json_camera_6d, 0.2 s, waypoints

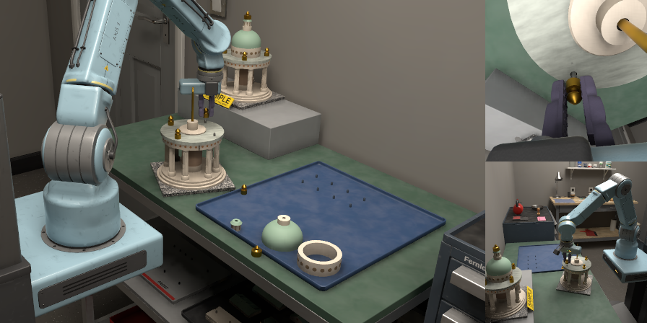R -90 -132 1619, -5 90 43, -98 3 -19, 14. Camera 729, 5 -91 -42
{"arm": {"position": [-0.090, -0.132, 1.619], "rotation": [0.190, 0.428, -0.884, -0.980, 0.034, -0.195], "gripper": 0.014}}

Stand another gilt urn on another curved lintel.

{"arm": {"position": [-0.089, -0.127, 1.621], "rotation": [0.198, 0.425, -0.883, -0.979, 0.035, -0.202], "gripper": 0.000}}
